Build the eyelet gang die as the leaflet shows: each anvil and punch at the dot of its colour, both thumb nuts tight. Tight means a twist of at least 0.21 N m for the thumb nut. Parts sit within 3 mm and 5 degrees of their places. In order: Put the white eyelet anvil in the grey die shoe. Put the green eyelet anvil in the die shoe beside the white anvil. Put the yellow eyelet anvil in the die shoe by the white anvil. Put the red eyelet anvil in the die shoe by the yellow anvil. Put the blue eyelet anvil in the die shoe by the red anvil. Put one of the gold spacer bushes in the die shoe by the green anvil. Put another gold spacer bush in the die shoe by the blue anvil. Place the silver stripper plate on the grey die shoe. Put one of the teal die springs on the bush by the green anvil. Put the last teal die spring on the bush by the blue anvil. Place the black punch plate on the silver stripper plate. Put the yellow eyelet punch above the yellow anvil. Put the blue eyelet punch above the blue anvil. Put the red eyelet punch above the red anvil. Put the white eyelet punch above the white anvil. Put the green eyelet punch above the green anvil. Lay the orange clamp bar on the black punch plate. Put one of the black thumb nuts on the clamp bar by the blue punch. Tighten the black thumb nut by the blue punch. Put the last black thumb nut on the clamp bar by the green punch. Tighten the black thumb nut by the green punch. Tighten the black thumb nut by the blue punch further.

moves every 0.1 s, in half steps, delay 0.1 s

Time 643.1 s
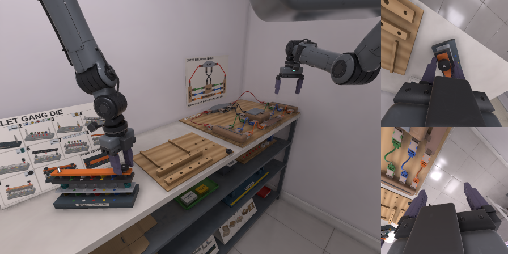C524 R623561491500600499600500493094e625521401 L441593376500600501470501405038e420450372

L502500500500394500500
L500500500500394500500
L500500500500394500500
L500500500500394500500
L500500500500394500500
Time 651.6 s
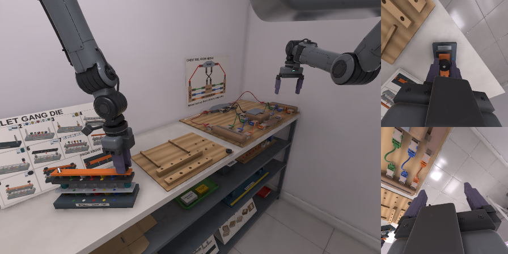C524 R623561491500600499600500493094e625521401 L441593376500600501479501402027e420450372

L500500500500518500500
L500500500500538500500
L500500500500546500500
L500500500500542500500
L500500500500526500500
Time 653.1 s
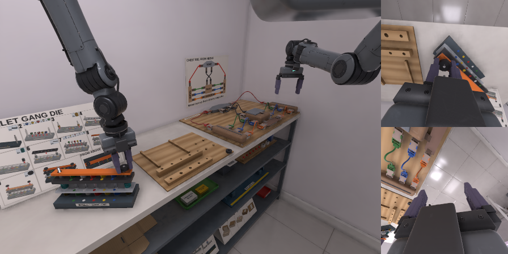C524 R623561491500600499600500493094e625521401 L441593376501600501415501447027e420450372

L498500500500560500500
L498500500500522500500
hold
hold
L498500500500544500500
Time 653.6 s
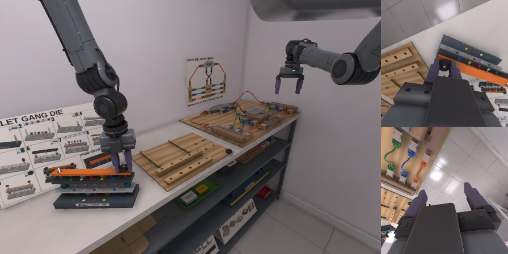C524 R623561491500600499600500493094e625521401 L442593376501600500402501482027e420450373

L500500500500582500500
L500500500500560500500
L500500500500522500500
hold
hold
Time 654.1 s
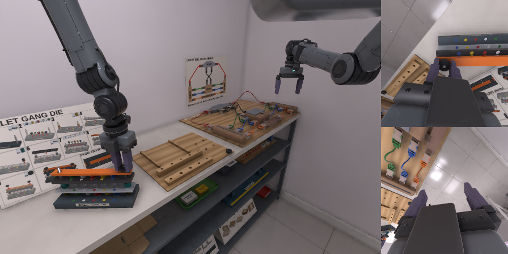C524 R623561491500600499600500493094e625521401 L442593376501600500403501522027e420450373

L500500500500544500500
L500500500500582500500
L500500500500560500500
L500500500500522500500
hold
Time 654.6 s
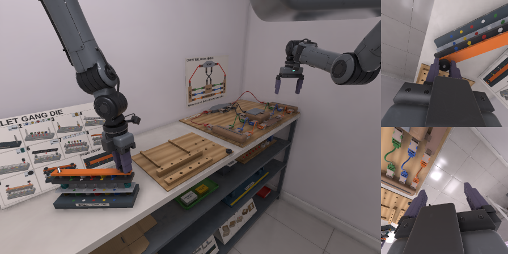C524 R623561491500600499600500493094e625521401 L442593376501600500419501558027e420450373

hold
L500502500500544500500
L500502500500584500500
L500502500500562500500
L500502500500522500500
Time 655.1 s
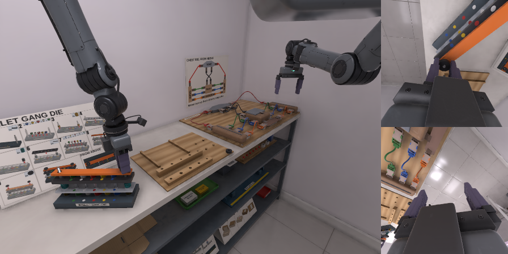C524 R623561491500600499600500493094e625521401 L442593376501600499446501584027e420450373

hold
hold
L500502500500500500514
L500502500500500500512
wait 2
L500500500
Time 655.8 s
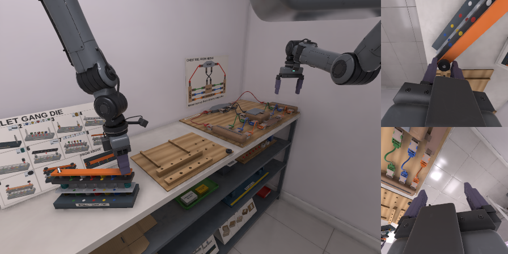C524 R623561491500600499600500493094e625521401 L441593376501600499450501586041e420450373

hold
hold
hold
L500500500500456500500
L500500500500414500500
L500500500500400500500
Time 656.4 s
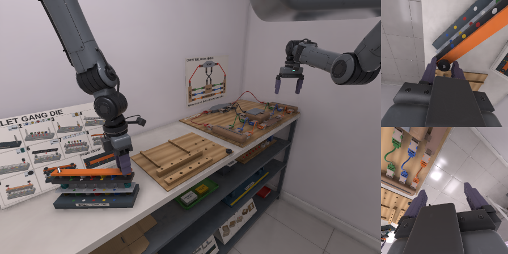C524 R623561491500600499600500493094e625521401 L441593376501600500431501573039e420450373

L500500500500398500500
L500500500500396500500
L500500500500398500500
L500500500500398500500
L500500500500398500500
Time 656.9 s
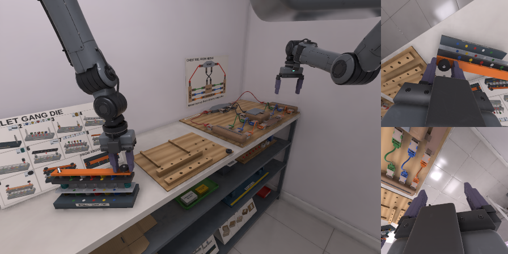C524 R623561491500600499600500493094e625521401 L441593376501600500403501475039e420450372

L500500502500398500500
L500500500500398500500
L500500500500398500500
L500500500498398500500
L500500500498398500500
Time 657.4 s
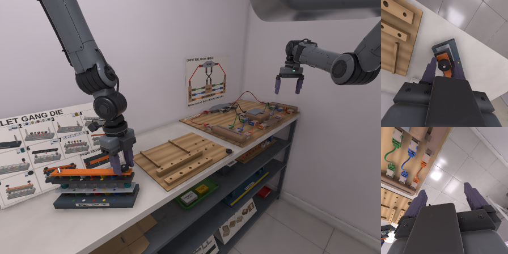C524 R623561491500600499600500493094e625521401 L441593376500600500466501406039e420450372

L500500500500398500500
L500500498500398500500
L500500498500398500500
L500500500500398500500
L500500502500396500500
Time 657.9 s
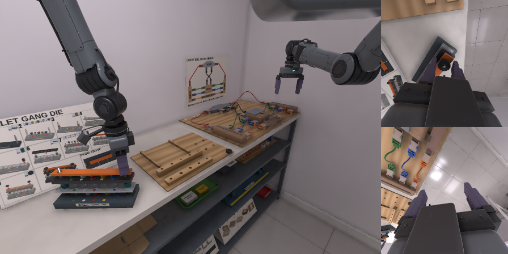C524 R623561491500600499600500493094e625521401 L441593376500600500551501414039e420450372

L500500502500398500500
L500500500500398500500
L500500500500398500500
L500498500500398500500
L500498500500398500500
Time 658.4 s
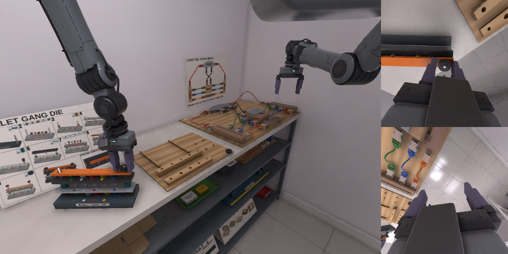C524 R623561491500600499600500493094e625521401 L441593376499600500600501503039e420450371

L500500498500398500500
L500500500500398500500
L500500500500402500500
L500500500500424500500
L500500500500450500500
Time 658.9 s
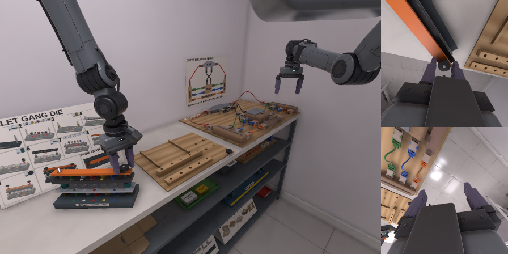C524 R623561491500600499600500493094e625521401 L441593376499600500565501576039e420450371

L500500500500474500500
hold
hold
L500500500500500500495
hold
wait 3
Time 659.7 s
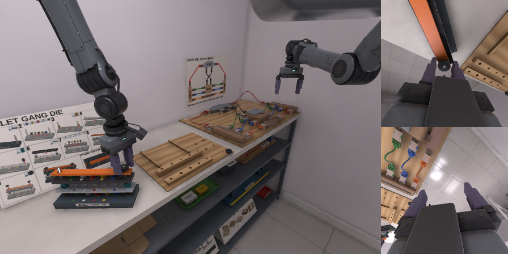C524 R623561491500600499600500493094e625521401 L441593376500600499550501586039e420450371

L500500500500500500495
hold
L500500500500500500495
hold
L500500500500500500495
hold
L500500500500500500504
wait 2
L500500500500538500500
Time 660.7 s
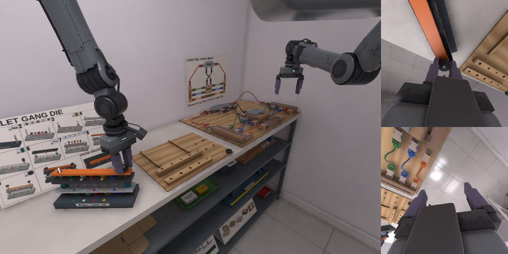C524 R623561491500600499600500493094e625521401 L441593376500600499550501586029e420450371

L500500500500576500500
L500500498500590500500
L500500498500586500500
L500500498500566500500
L498500498500544500500
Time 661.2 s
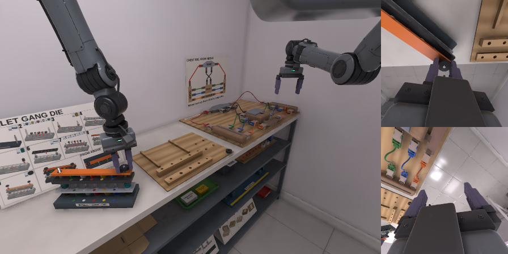C524 R623561491500600499600500493094e625521401 L441593376499600500591501541029e420450371

L498500498498524500500
hold
L498500498500500500500
hold
hold
L498500498500544500500
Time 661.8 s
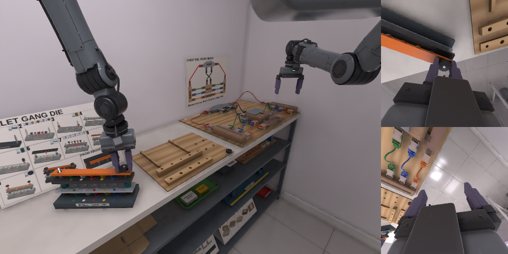C524 R623561491500600499600500493094e625521401 L441593376499600500598501521029e420450371

L500500498500582500500
L498500498500562500500
hold
hold
hold
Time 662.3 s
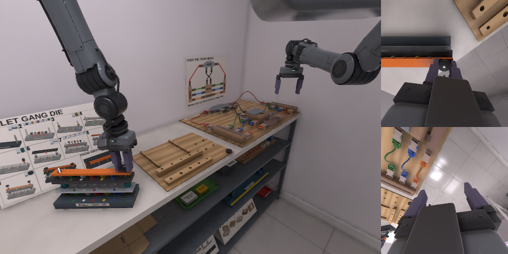C524 R623561491500600499600500493094e625521401 L441593376500600500598501481029e420450372

L498500498498546500500
L500500498498584500500
L500500500500560500500
L498500500500522500500
hold
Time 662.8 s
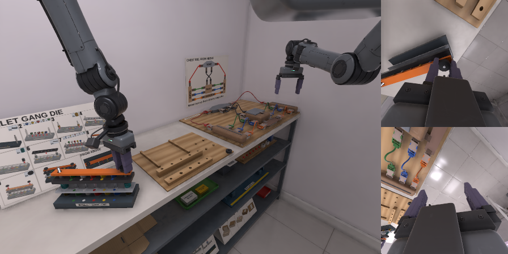C524 R623561491500600499600500493094e625521401 L441593376500600500583500445029e420450372

hold
L498500498500544500500
L500500498500582500500
L500500498500562500500
hold
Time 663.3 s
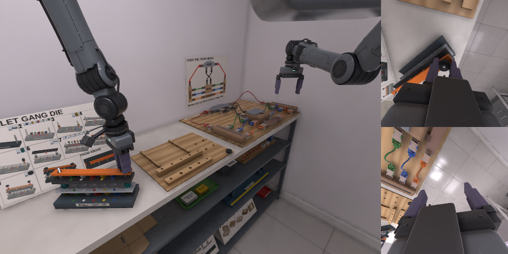C524 R623561491500600499600500493094e625521401 L441593376500600500561501421029e420450372

hold
hold
L500500500500546500500
L500500498500584500500
L500500500500560500500
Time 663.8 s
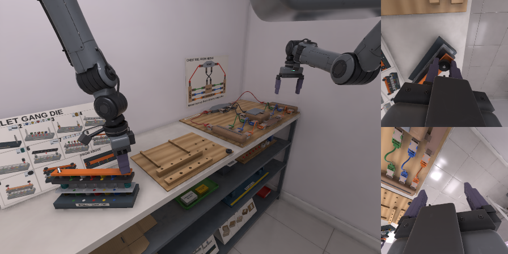C524 R623561491500600499600500493094e625521401 L441593376500600500541500409029e420450372

L500500500500522500500
hold
hold
L500500500500542500507
L500500500500586500500
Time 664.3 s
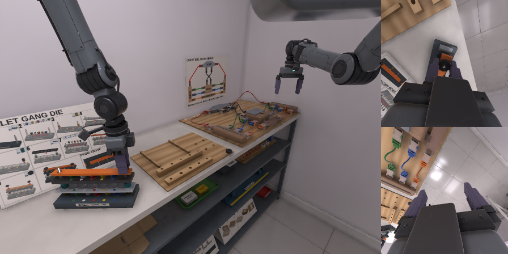C524 R623561491500600499600500493094e625521401 L441593376500600500514500401029e420450372

L500500500500600500500
L500500500500602500500
L500500500500602500500
L500500500500602500500
L500500500500602500500
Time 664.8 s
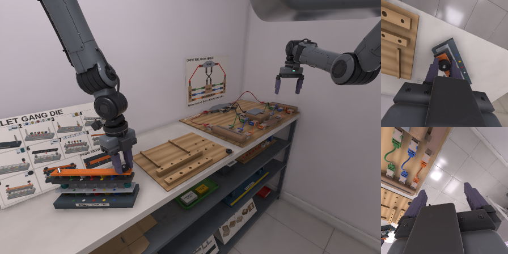C524 R623561491500600499600500493094e625521401 L441593376500600500432500427029e420450372

L500500500500602500500
L500500502500602500500
L500500502500602500500
L500500502500604500500
L500500502500604500500
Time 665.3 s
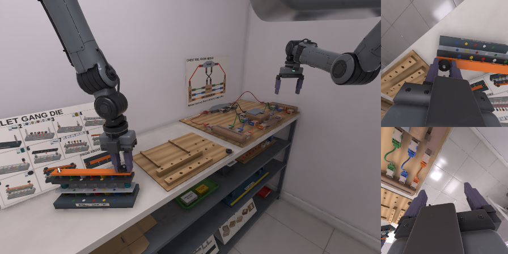C524 R623561491500600499600500493094e625521401 L442593376500600500401500515029e420451373

L500500502500602500500
L500500500500598498500
L500500500500576498500
L500502500500550500500
L500502500500526500500
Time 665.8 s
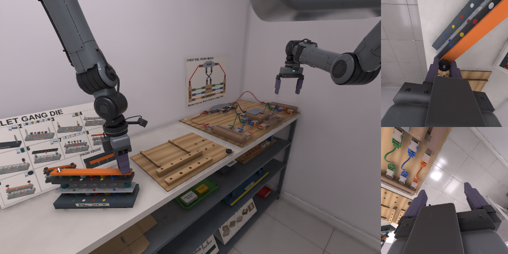C524 R623561491500600499600500493094e625521401 L441593376500600499454501589029e420451373

hold
hold
L500502500500500500515
L500502500500500500510
hold
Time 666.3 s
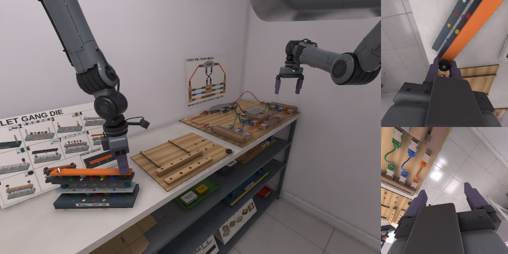C524 R623561491500600499600500493094e625521401 L441594376500600499461501592029e420451373

hold
L500500500
hold
hold
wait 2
L500500500500456500500
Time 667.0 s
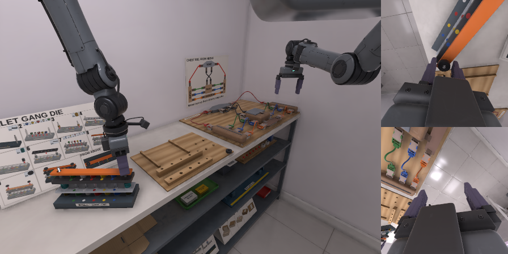C524 R623561491500600499600500493094e625521401 L441594376500600499461501592039e420451373

L500500500500412500500
L500500500500398500500
L500498500500398500500
L500498500500398500500
L500500500500398500500
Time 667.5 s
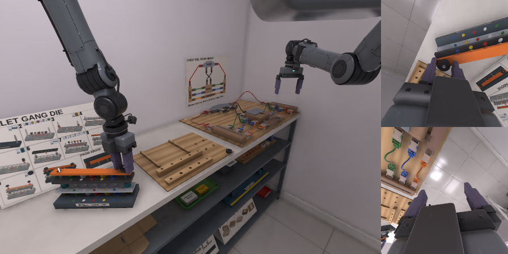C524 R623561491500600499600500493094e625521401 L441593376501600500406501535039e420451373

L500500500500398500500
L500500500500398500500
L500500500500396500500
L502500498500396500500
L502500498500398502500
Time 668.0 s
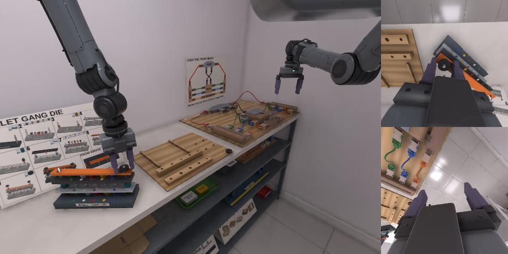C524 R623561491500600499600500493094e625521401 L441593376501600501419501441039e420450372

L500500500500398500500
L500500502500398500500
L498500502500398500500
L500500500500398500500
L500500498500398500500
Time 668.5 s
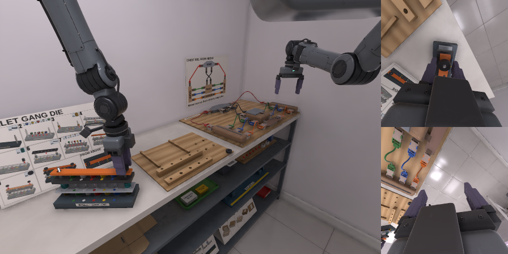C524 R623561491500600499600500493094e625521401 L441593376500600501503501400039e420451372

L500500500500396500500
L500500502500396500500
L500500502500398500500
L500500500500398500500
L500500498500398500500
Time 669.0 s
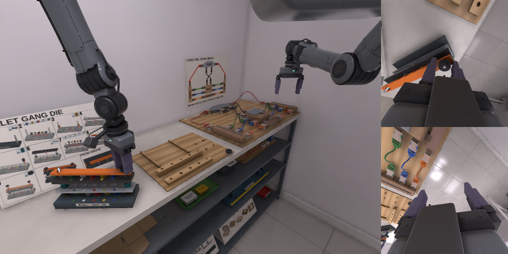C524 R623561491500600499600500493094e625521401 L441593376499600500589501455039e420451372

L500500500500398500500
L500500502500398498500
L500500500500398498500
L500500498500398500500
L500500500500402500500
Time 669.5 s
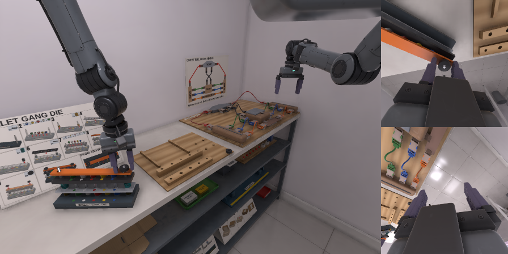C524 R623561491500600499600500493094e625521401 L441593375500600500587500549039e420451371

L500500500500422500500
L500500500500448500500
L500500500500474500500
hold
hold
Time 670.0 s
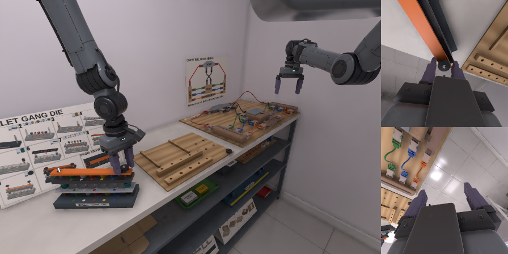C524 R623561491500600499600500493094e625521401 L441593376500600500559500581039e420451371

L500500500500502500497
hold
hold
L500500498500500500497
hold
L500500500500500500497
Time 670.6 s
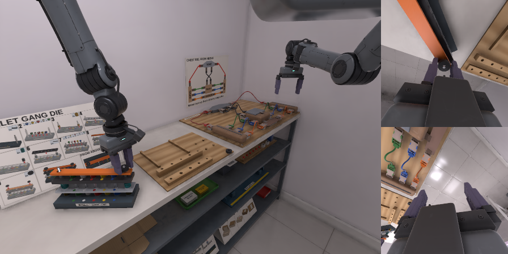C524 R623561491500600499600500493094e625521401 L441593376500600500560500580033e420451371

hold
L500500500500500500497
hold
L500500500500500500497
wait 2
L500500500500540500500
L500500500500580500500
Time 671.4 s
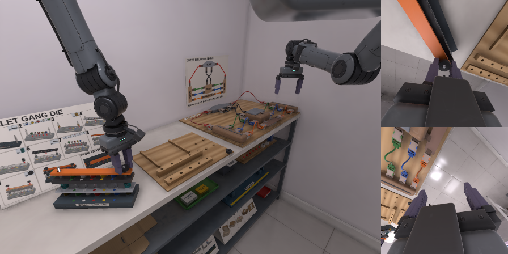C524 R623561491500600499600500493094e625521401 L441593376500600500563500578029e420451371

L500500500500594500500
L500500500500594500500
L500500500500594500500
L500500500500590500500
L498500498500570500500
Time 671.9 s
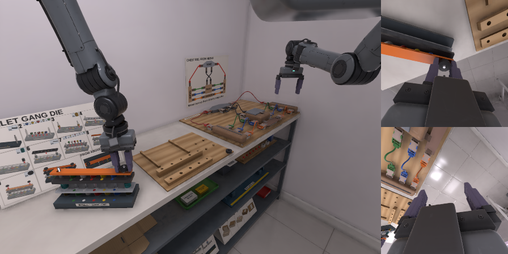C524 R623561491500600499600500493094e625521401 L441594376500600500600500501029e420451371

L498500498500546500500
L498500498500524500500
hold
hold
L498500500498456502500
